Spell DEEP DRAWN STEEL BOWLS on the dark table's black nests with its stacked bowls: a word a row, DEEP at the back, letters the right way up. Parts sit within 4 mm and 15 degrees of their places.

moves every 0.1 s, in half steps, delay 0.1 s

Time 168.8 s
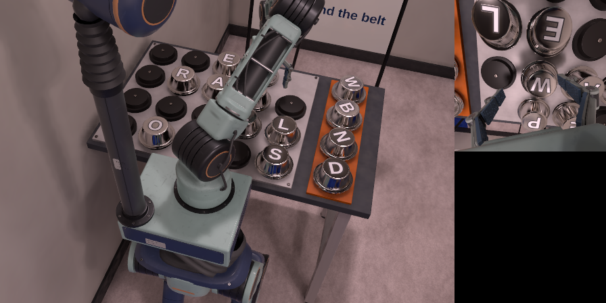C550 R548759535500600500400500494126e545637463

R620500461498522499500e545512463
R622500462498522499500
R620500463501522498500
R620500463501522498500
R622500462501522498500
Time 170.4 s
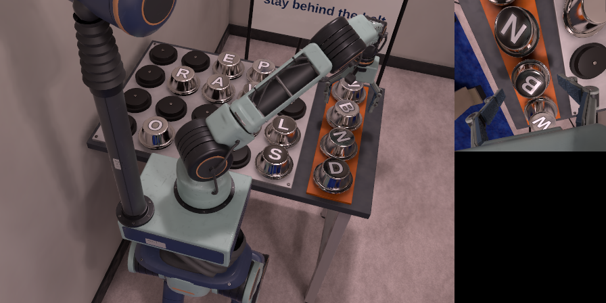C550 R607758517500600500405500531126e565649450

R501566502500498500500
R501568502
R502544501
R500522500
R500510500
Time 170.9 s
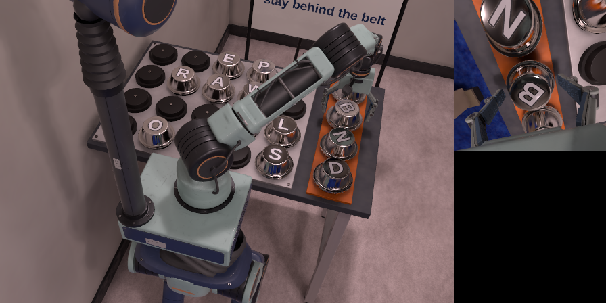C550 R607771517500600500405500530126e567656453

hold
hold
hold
R500500500500500500483
hold
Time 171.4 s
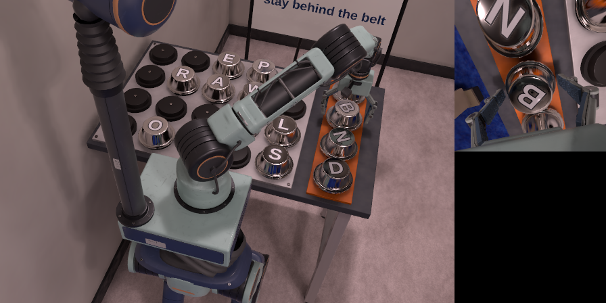C550 R607772517500600500405500530124e567656453

hold
hold
hold
R500500500500500500492
R500494500
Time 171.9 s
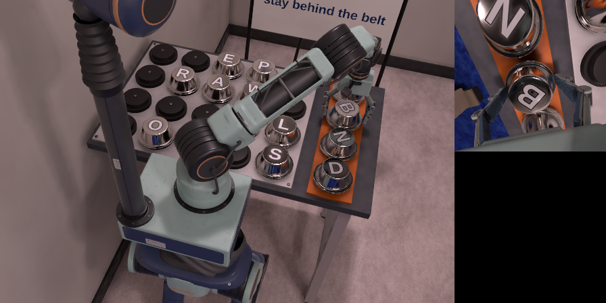C550 R607772517500600500405500530115e568656453

R500484500
R500468500
R500450500
R500444500
R500450500
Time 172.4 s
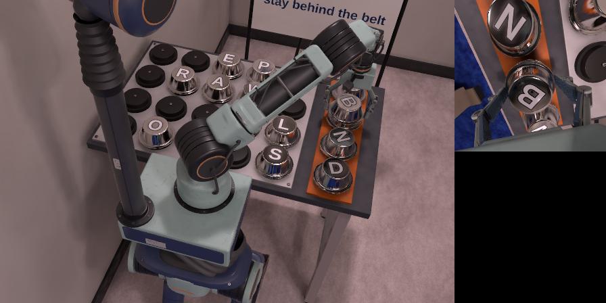C550 R607762517500600500405500530115e565651452

R500468500
R500486500
hold
hold
R485500500500498500500
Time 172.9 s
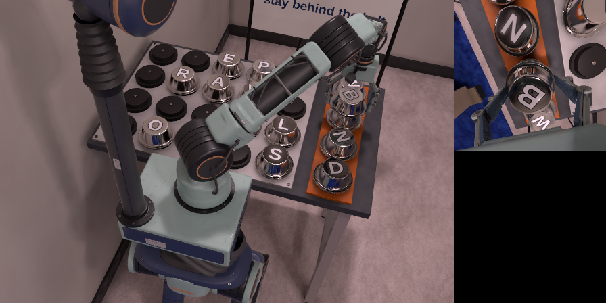C550 R607758517500600500405500530115e564649451

R465500498500496500500
R434500497500492500500e483468488
R407498495500486500500e472458487
R387498493500482500500e462452493
R372500495499482502500e457452497
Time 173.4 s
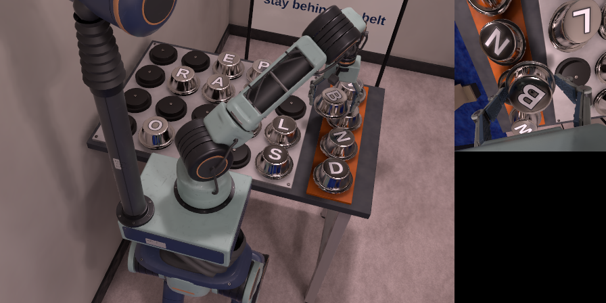C550 R587758516501600501402501520115e558639449

R368500494498482501500e454456501
R369500492498482501500e455460503
R369500492499482502500
R366500493499480502500
R366500493499480502500
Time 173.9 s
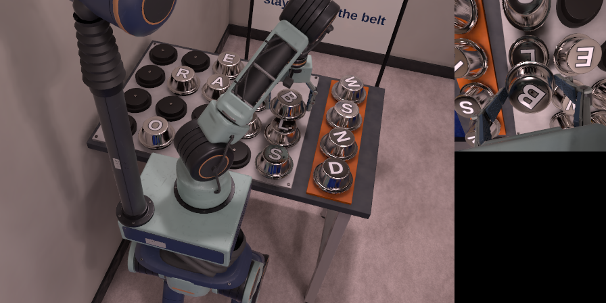C550 R552758514501600500400501503115e544628450

R368500494499480502500
R366500493499480502500
R368500494499482502500e457486518
R368500494499482502500
R370500494499480502500
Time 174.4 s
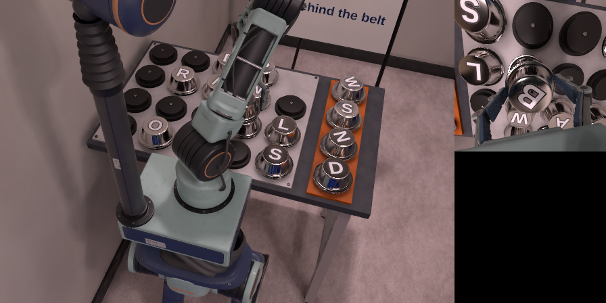C550 R516758512501600500401501485115e530623455

R368498495499480502500
R368500494499482502500
R369500492499482502500
R366500493499480502500e455508537
R366500493499480502500e454514541
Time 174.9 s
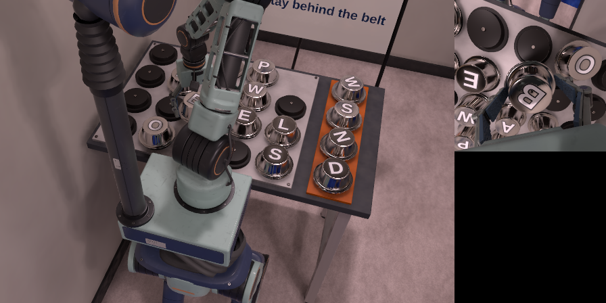C550 R480758510501600500406501467115e515622464

R370500494499482502500e448516541
R368500494501480502500e442518541
R369500492499480502500e439522542
R368500494499482502500e435526541
R374504495501482502500e434530539
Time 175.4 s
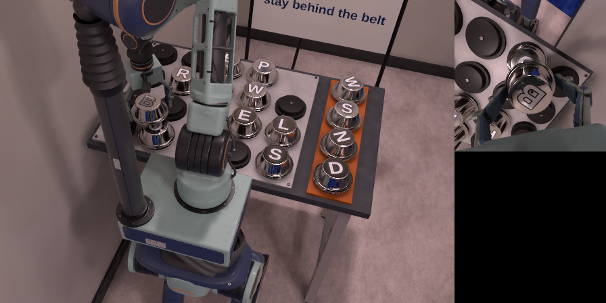C550 R444758508501600499413501451115e498628476

R393520495501484502500e438536540
R416540493499486502500e444542541
R455550497501490502500e461536532
R487548500501496502500
R502540501
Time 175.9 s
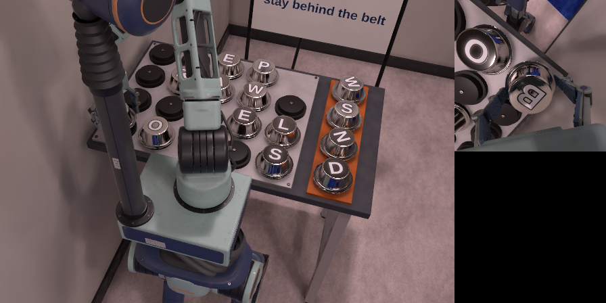C550 R425768507500600500419500442115e485638486

R502532501
R500522500
R502512501
hold
R500502500
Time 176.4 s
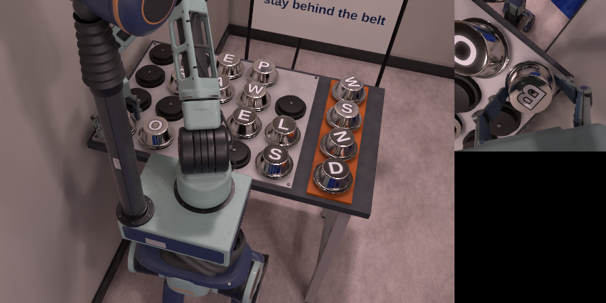C550 R426773507500600500419500442115e483640487

R500502500
hold
R500502500500500500510
hold
hold
hold
